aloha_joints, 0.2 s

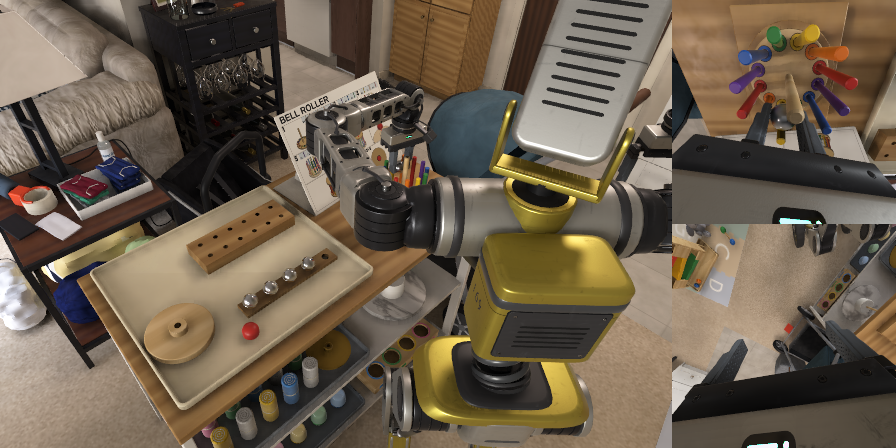R joints 45 85 -20 126 -77 113 -139, 298 -358 294, 0 0 -100, 0 100 0, 110. L joints 86 24 -90 69 -93 87 -105, 547 136 148, 0 0 -100, -50 87 0, 35. Torso joints 393. Base. Camera -483 281 858, 74 2 -67, 3 -100 0
[1.493, 0.419, -1.575, 1.204, -1.627, 1.511, -1.834, 0.32, 0.793, 1.483, -0.348, 2.199, -1.348, 1.966, -2.420, 1.00, 0.393, 0.000, 0.000, 0.000]

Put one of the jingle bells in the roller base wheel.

[1.483, 0.420, -1.579, 1.207, -1.632, 1.501, -1.832, 0.28, 0.793, 1.483, -0.348, 2.199, -1.348, 1.966, -2.420, 1.00, 0.393, 0.000, 0.000, 0.000]
